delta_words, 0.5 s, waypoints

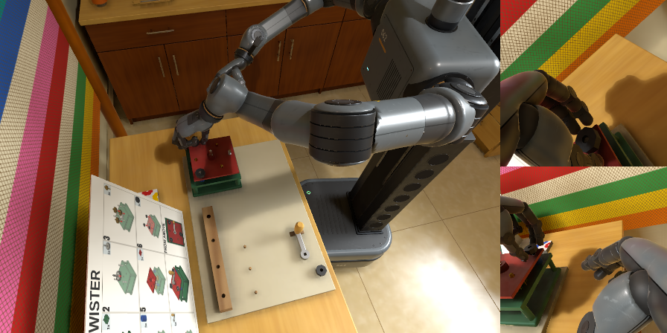R -50 712 728, 13 60 -79, -99 3 -14, 96, tips 17 -13 122, 29 106 123, 6 107 125, -18 107 121. L -149 711 552, 0 100 0, 99 -1 15, 33, tips 17 -22 123, 26 -71 124, 6 -72 125, -13 -41 66. Base. Camera 827, 2 84 55, 100 -2 0

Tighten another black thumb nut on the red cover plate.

R right 0t500500500 L away 1 ccw 60 open 1t500500500i500500500m500500500r500500499 B500500500
